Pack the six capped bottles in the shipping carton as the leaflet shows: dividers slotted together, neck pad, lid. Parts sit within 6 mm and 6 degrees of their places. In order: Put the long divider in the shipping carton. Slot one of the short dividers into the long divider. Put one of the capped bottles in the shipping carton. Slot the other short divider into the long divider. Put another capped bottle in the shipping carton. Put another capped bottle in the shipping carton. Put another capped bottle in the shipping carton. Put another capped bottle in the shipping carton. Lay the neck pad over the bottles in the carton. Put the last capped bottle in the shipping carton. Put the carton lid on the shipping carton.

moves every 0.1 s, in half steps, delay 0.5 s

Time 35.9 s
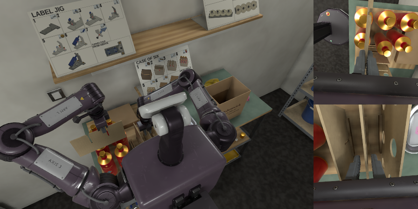C548 R475771427500600500589500545022e534655420 L427701385500600500455500589003e397616318

hold
hold
R501496498
R501492498
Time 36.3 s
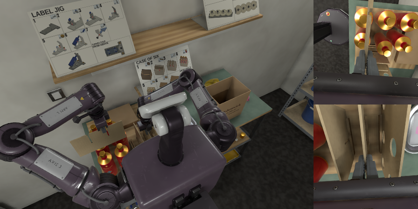C548 R475771427500600500589500545003e534655421 L427701385500600500455500589003e397616318

R503486499
R503482499
R503476499
R503470499
R503462499
R503454497
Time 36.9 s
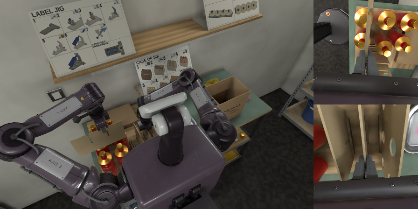C548 R475769427500600500589500545003e534654421 L427701385500600500455500589003e397616318

R505444498e507464494
R503438497
R502430496
R501424498
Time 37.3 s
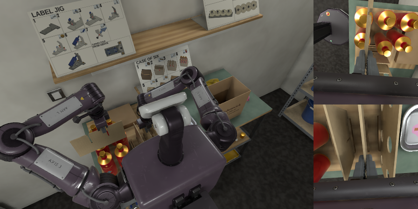C548 R475764427499600500589501545003e536652421 L427701385500600500455500589003e397616318

R502422496
R504424495
R505426498
R511428500
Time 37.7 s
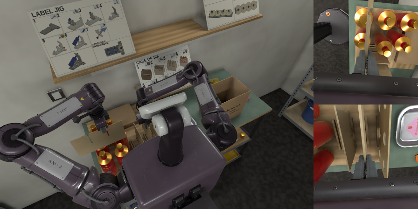C548 R475749427499600500589501545003e540642419 L427701385500600500455500589003e397616318

R521430502
R532434503e528462486
R546438504
R562444507
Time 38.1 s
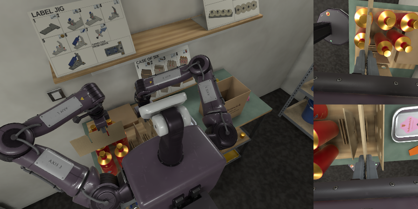C548 R475734426499600500589501545003e543635418 L427701385500600500455500589003e397616318

R577452509
R585456510501502498500
R582458511
R574460510e555480473
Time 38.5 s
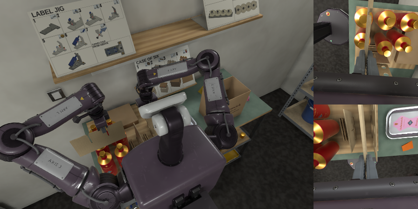C548 R480719427499600500589501545003e550627415 L427701385500600500455500589003e397616318

R560468508e539474469
R547474507
R532482503
R520490500
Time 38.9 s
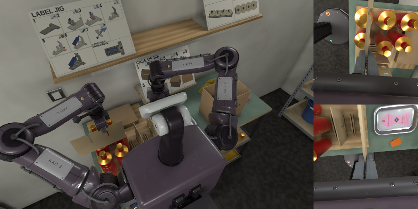C548 R497709430499600501590500544003e566622412 L427701385500600500455500589003e397616318

R509496499
hold
R502498496
hold
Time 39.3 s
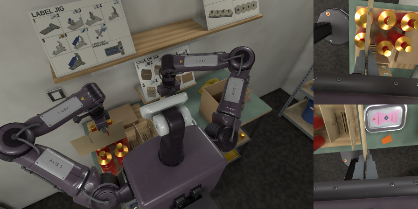C548 R509702432500600500590500544003e578619406 L428701385500600500455500589003e397616318

hold
hold
hold
R499498497
hold
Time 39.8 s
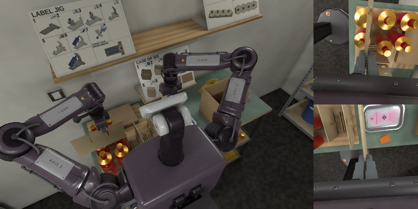C548 R511701433500600500590500544003e580619405 L427701386500600500455500589003e397616318

hold
hold
B500499500
B500496500
B500490500
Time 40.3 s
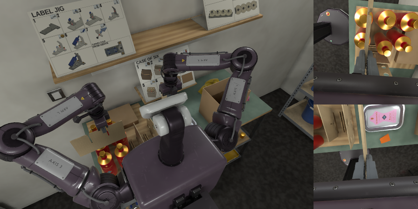C548 R511701433500600500590500544003e580618405 L428701386500600500455500589003e397616318

B500485500
B500480500
B500476500
B500471500
B500467500
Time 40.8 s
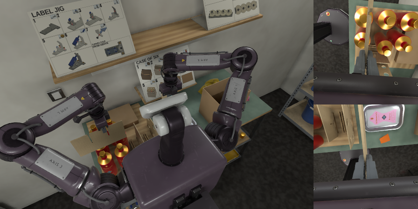C548 R512701433500600500590500544003e580618405 L428702386500600500455500589003e398616319

B500463500
B500459500
B500455500
B499452500
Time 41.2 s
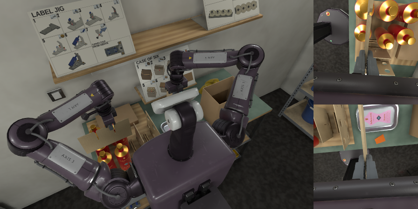C548 R520701437500600500590500544003e588619409 L437701390500600500455500589003e405616323

B499449499
R505500498 B500446499
B500444500
B500442500
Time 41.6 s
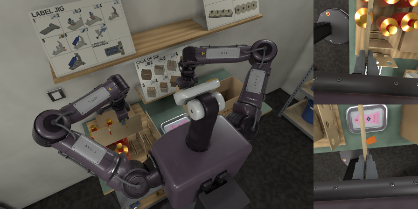C548 R536701445500600500590500544003e602618416 L452702398500600500455500589003e420616330

B500440500
B500438500
B500438500
B500438500
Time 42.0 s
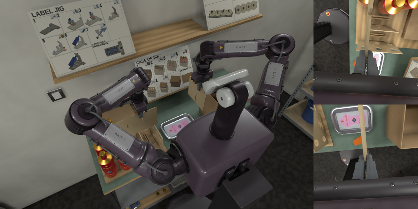C548 R557701455500600501590500544003e623618426 L474701408500600500455500589003e440616340

B500437500
B500437500
B500437499
B500438499
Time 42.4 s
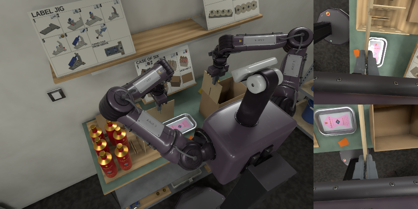C548 R581701467500600500590500544003e647619438 L498701420500600500455500589003e464616352

B500440500
B500443500
B500445500
B500447500
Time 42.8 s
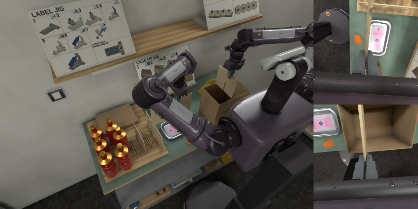C548 R607701480500600500590500544003e672619451 L523701433500600500455500589003e489616364

B500449500
B500453500
B500456500
B500460500
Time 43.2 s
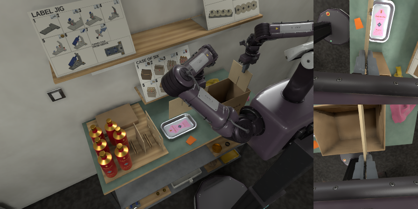C548 R631702492500600500590500544003e697619463 L548701445500600499455500590003e514616376

B500464500
B500468500
B500472500
B500477500
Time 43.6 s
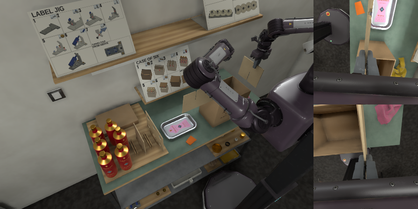C548 R653702503500600500590500544003e721619475 L570701456500600500455500590003e538616389

B500482500
B500487500
B500492500
hold
